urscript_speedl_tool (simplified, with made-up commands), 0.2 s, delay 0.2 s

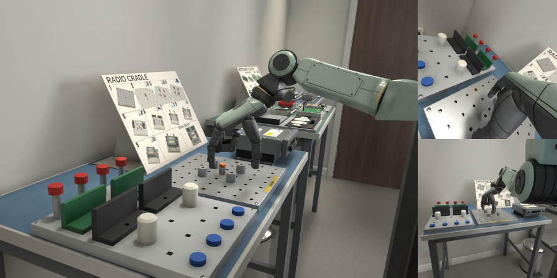R 73 260 805, 4 100 -2, -100 4 1, 59, tips 20 3 149, 20 108 150, 8 53 90, -13 48 80. Base. Camera 1157, 1 24 97, 100 -5 0

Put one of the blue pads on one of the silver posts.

speedl(in_tool([0.088, -0.009, 0.001, 0.24, 0.03, 0.65]), a=5)
rq_move(179)
set_thumb([0.010, 0.043, -0.072])
set_index([0.010, -0.033, -0.057])
set_middle([0.000, 0.000, 0.000])
set_ring([0.000, 0.000, 0.000])
set_base([0.000, 0.000, 0.00])
